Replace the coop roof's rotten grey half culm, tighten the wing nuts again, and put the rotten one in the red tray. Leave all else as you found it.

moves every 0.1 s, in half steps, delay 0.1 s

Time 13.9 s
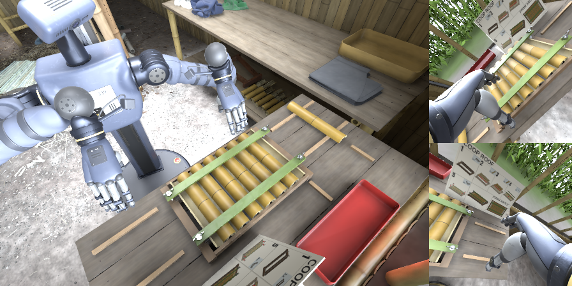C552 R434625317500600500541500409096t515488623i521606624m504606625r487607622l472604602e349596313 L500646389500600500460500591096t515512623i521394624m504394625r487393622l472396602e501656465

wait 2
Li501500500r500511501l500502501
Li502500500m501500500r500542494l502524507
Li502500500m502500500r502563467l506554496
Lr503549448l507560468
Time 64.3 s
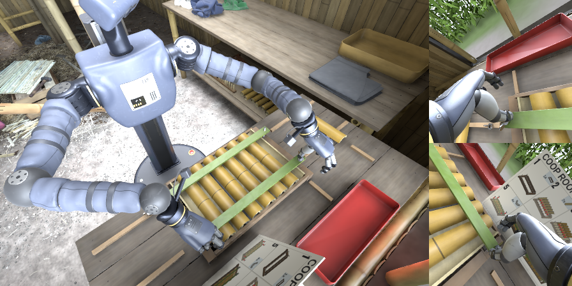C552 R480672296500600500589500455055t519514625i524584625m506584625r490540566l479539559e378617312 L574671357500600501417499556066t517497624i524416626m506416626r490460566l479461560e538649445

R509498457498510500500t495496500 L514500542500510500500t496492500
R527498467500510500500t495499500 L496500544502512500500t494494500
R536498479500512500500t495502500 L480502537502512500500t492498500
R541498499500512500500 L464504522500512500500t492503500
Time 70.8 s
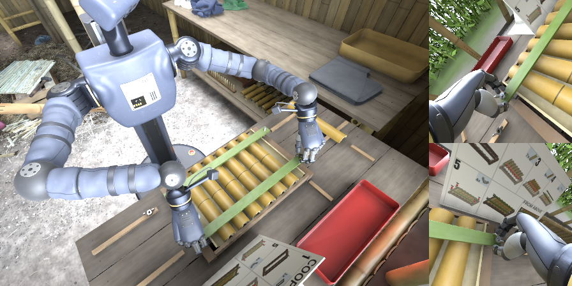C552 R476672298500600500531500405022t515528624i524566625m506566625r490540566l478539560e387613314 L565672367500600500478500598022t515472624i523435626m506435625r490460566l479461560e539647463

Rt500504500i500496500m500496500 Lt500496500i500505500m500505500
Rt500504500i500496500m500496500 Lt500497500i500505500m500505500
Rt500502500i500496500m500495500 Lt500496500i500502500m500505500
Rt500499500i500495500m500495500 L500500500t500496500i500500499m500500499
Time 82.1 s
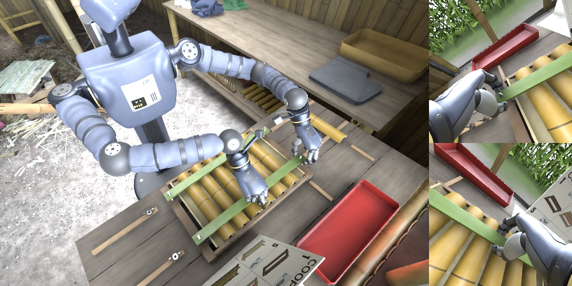C552 R521676332500600500562500421025t515526624i524565625m506565625r490540563l479539556e426623334 L566676367491599493439500579024t515473624i523434625m506434625r490460562l479460556e538651465

Rr500500497l500500498 Lr500500497l500500498
hold
R500496500r500501497l500501498 L500498500r500499497l500499498
R500486500 L500486500
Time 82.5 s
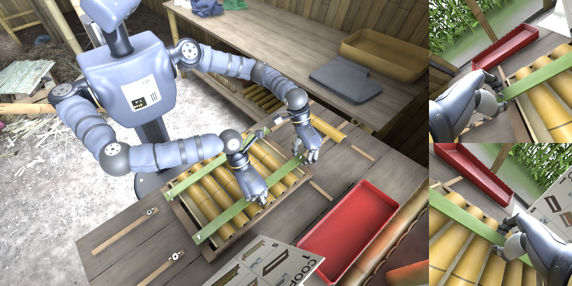C552 R521676332500600500562500421025t515525624i524565625m507565625r490540559l479540554e426623334 L566676367491599493439500579024t515473624i523434625m506434625r490460559l479460553e538651465

R500474500 L500474500
R498466500r499501498l500501498 L498466500m500513495r499499499l500499498
R498462500 L498464500
R500458500t502521494i498489497m499490496r500501499 L500458500
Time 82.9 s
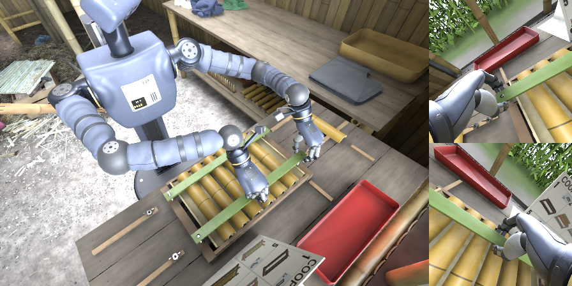C552 R521670332500600500562500421025t515525624i524565625m507565625r490541557l478541551e425620334 L566670367491599493439500579024t515473624i523434625m506434625r490458557l478459551e539649464

R500456500t502524492i498488496m499488495r500502499 L500456500r500499499
R500470502t503527492i498486496m499487495 L500470500
R498488500
R500498500t503527491
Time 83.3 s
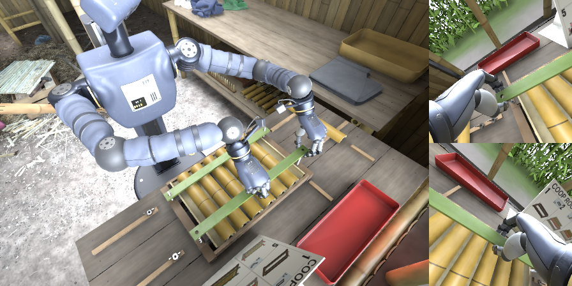C552 R521664332500600500562500421024t515526624i524565625m506565625r490543556l478541551e426617334 L566664367491599493439500579024t515473624i523434625m507434625r490458556l478458551e540647462

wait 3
Lt501486496i499507498m499507497
Lt501500500i500501500m500501500
Lt500501500i500498500m500499500
Lt500502500i500497500m500497500
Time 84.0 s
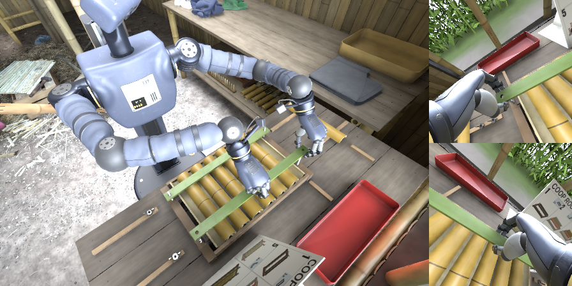C552 R521664332500600500562500421024t515526624i524565625m506565625r490543556l478541551e426617334 L566664367491599493439500579027t515475624i523434625m506433625r490458556l478458551e540647462

Lt500503500i500496500m500496500
Lt500507500i500493500m500492500r500501502l500501501
Lt500508500i500492500m500491500r500503503l501502505
Li500494500m500494500r500501506l500501504
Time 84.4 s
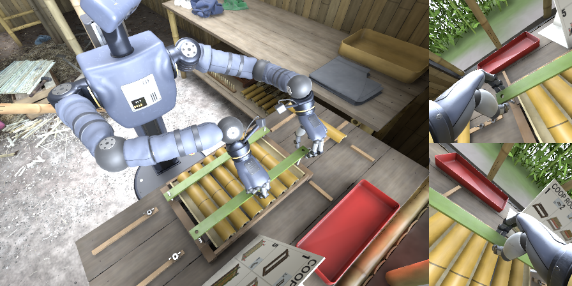C552 R521664332500600500562500421024t515526624i524565626m506565625r490543556l478541551e426617334 L566664367491599493439500579035t515479624i523429625m506428625r490458556l478459551e540647462

Lr500501504l500501503
Lr500500503l500501504
Lr500500502l501501504
Lr500500502
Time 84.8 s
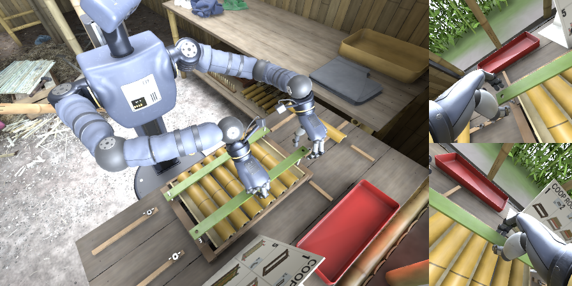C552 R521664332500600500562500421024t515526624i524565626m506565625r490543556l478541551e426617334 L566664367491599493439500579047t515484624i523423625m506422625r490460562l478461556e540647462

L503498505r500500502
L513498511r500500502l500500501
R487496499500504500500 L527496521r500500502
R468494495500510500500e480486482 L540492532
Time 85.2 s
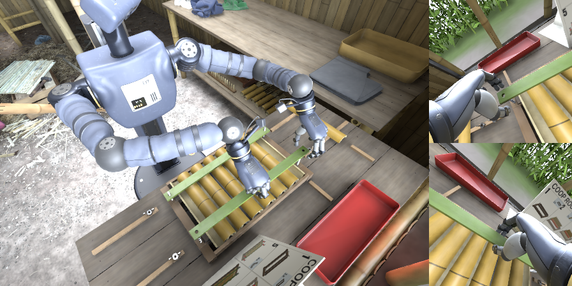C552 R521664332500600500562500421024t515526624i524565626m506565625r490543556l478541551e425617334 L568664368491599493439500579047t515485624i523423625m506422625r490460565l478461559e540647464

R442490488500516500500 L538490530
R414488481500522500500
R394490475500528500500
R382494467500530502500 L498498498
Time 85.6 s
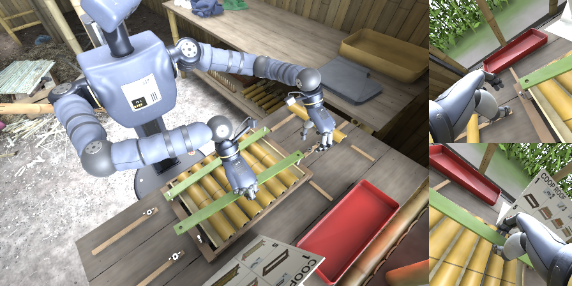C552 R506662329501600500550499414024t515526624i524565626m506565625r490543556l478541551e413614325 L574662373490599493439500579047t515485624i523423625m506422625r490460566l478461560e540645466

R379496466500532502500e420490456
R379498466500532502500e413490460
R379500464500532502500e410496465 L488500501
R381504461500532502500e411502471 L465500498
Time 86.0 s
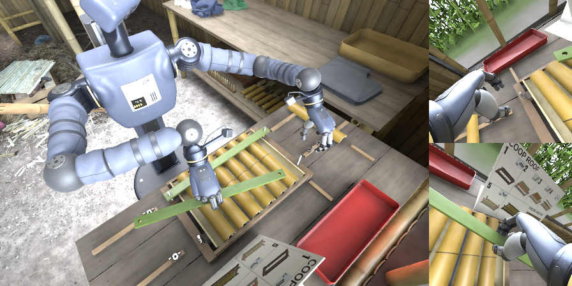C552 R481661322501600499529499404024t515526624i524565626m506565625r490543556l478541551e395613316 L573662373491599493439500579047t515485624i523423625m506422625r490460566l478461560e540645466

R380506459500534502500e408504476 L433500495502500498500
R381510461502534502500e408504482 L400500494503500497500
R381512461502532502500 L379500492503500497500e498506500
R382512459500532502500 L371500492503500495500e499506486
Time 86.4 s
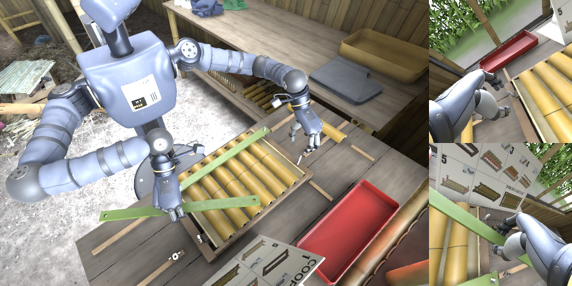C552 R459663314501600500508500400024t516526624i524565626m506565625r490543556l478541551e380614312 L560662372492599494439500579047t515485624i523423625m506422625r490460566l478461560e540646468

R382518459500532502500 L369502491505500495500e499512467
R384524459500532502500 L369502491505500497500
R387530456500532502500 L369502491503500497500
R391536455500532502500 L369502491503500497500
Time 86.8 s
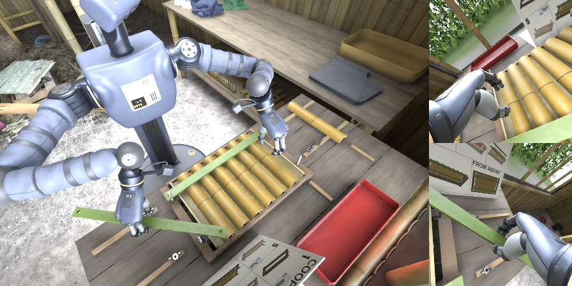C552 R431667304500600500482500402024t516526624i524565626m506565625r490543556l478541551e354617313 L529663370496600496438500579047t515485624i523423625m506422625r490460566l478461560e539650458

R404548458500532500500 L371504490505502497500e491512406
R424564464500530500500 L375504489505502497500e499478406
R451566472500524500500 L394506493503500497500e502460418
R478554483498516502500 L423508495503500497500e497466433
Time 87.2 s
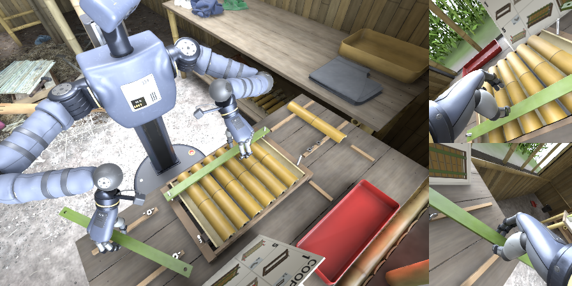C552 R413677296501600500462500407024t516526624i524565626m506565625r490543556l478541551e342622315 L504663368499600499439500579047t515485624i523423625m506422625r490460566l478461560e538650443

R494544493498508502500 L452508498e494482456
R502536500
R500524502
R500510502
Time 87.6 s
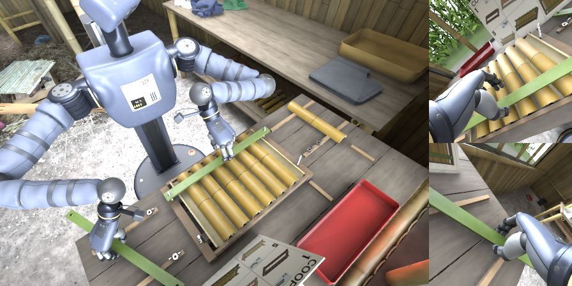C552 R410688294500600500455499411024t516526624i524565626m506565625r490543556l478541551e342626316 L493665367500600500439500579047t515485624i523423625m506422625r490460566l478461560e538645433

L500500500
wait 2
Rt501513497i499492498m500494498
Rt501500500i500499500m500499500
Rt500499500i500502500m500501500
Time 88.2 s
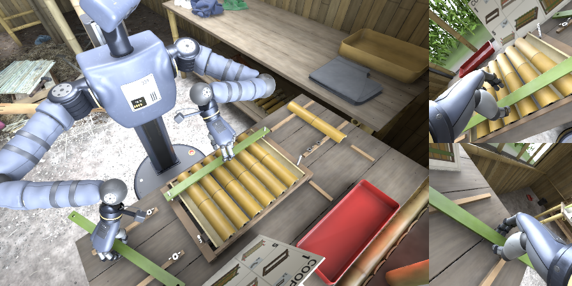C552 R410689294500600499455499411025t516526624i524565626m506565625r490543556l478541551e343626316 L493665367500600500439500579047t515485624i523423625m506422625r490460566l478461560e538645433

Rt500498500i500503500m500503500
Rt500498500i500504500m500504500
Rt500493500i500508500m500508500r500499502l500499501
Rm500507500r500497503l501497503
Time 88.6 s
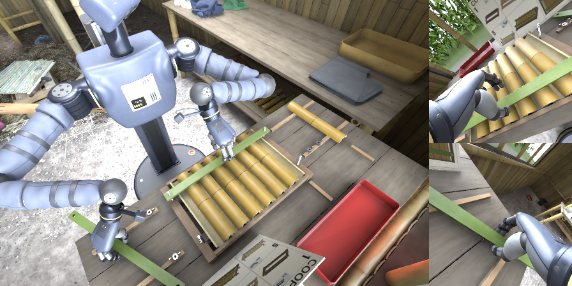C552 R410689294500600499455499411031t516523624i524569626m506568626r490543556l478541551e343626316 L493665367500600500439500579047t515485624i523423625m506422625r490460566l478461560e538645433

Rt500497500r500498506l501498505
Rr500499504
Rl500500502
Rt499500500r500500502l500500502
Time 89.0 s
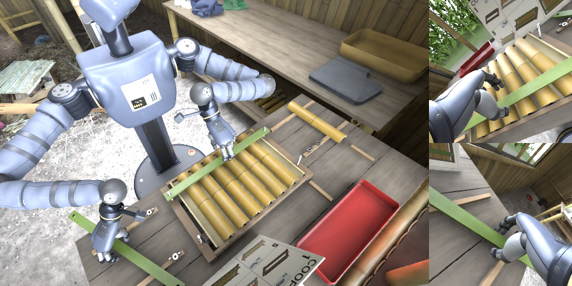C552 R410689294500600499455499411043t516518624i524575626m506575626r490540561l479539556e343626316 L493665367500600500439500579047t515485624i523423625m506422625r490460566l478461560e538645433

hold
Rr500500502
Rr500500502l500500502
R500490500r500500502
R500472500r500500502
R505452505502490498500
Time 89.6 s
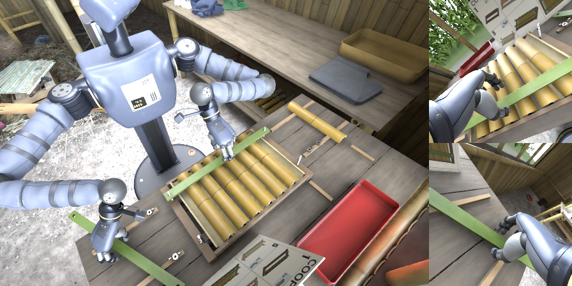C552 R410687294500600499455499411043t515518624i524575626m506575626r490540565l478539559e342626316 L493665367500600500439500579047t515485624i523423625m506422625r490460566l478461560e538645433

R514434515501474496500
R532424532501458496500e484466504
R551426554501444494500e497466503
R572438572501438494500e511470495
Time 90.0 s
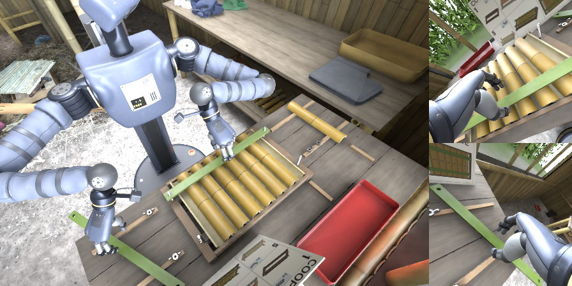C552 R415673299503600500477501403043t515518624i524576626m506575626r490540566l478539559e339621316 L493665367500600500439500579047t515485624i523423625m506422625r490460566l478461560e538645434

R582458584501436494500
R587474587503436493500
R587488587502436491500
R584502583502438491500e548502487 L498508500t500497500i500502500m500502500e503494505
